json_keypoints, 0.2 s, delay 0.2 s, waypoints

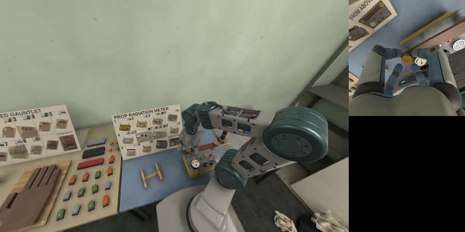R 343 -24 147, 0 0 -100, -97 -26 0, 41, tips 0 -30 157, 30 0 157, 0 30 157, -30 0 157. Base. Camera 20 142 724, 71 -19 -68, -25 -97 0
{"arm": {"points": [342.9, -23.4, 267.3, 372.0, -15.8, 147.2, 313.1, -31.8, 147.4], "thumb": [0.0, -30.0, 157.5], "index": [30.4, 0.0, 157.3], "middle": [0.0, 30.1, 157.4], "ring": [-29.8, 0.0, 157.0]}, "base": [0.0, 0.0, 0.000]}

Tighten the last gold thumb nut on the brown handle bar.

{"arm": {"points": [343.1, -23.6, 265.6, 371.8, -16.0, 145.5, 313.7, -31.8, 145.7], "thumb": [0.0, -29.9, 157.4], "index": [30.4, 0.0, 157.5], "middle": [0.0, 29.8, 157.4], "ring": [-30.1, 0.0, 157.1]}, "base": [0.0, 0.1, 0.000]}
